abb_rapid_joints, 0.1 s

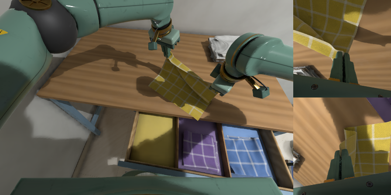R joints 86 58 -77 132 107 -125 64, 453 -268 914, 30 -20 -93, -71 61 -36, 2. L joints 109 -7 -108 49 131 -73 32, 627 -93 932, 17 -28 -94, 66 75 -10, 2. Torso joints 253. Base. Head 0 57. Camera 172 -1 1274, 54 0 -84, 0 -100 0
T_ROB_R: MoveAbsJ [85.9,58.0,-77.3,131.7,106.5,-124.9,63.7], vmax, fine, tool0;
T_ROB_R: g_MoveTo 1.8;
T_ROB_L: MoveAbsJ [109.3,-6.9,-108.4,48.7,131.3,-72.8,32.1], vmax, fine, tool0;
T_ROB_L: g_MoveTo 2.0;
Set_torso [253.3];
Set_base [0.0,0.0,0.0];
Set_head [-0.1,57.1];

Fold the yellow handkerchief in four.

T_ROB_R: MoveAbsJ [85.5,58.6,-75.9,129.9,106.1,-123.5,60.6], vmax, fine, tool0;
T_ROB_R: g_MoveTo 0.0;
T_ROB_L: MoveAbsJ [106.3,-9.9,-107.8,42.4,128.6,-69.5,28.6], vmax, fine, tool0;
T_ROB_L: g_MoveTo 0.0;
Set_base [0.0,0.1,0.0];
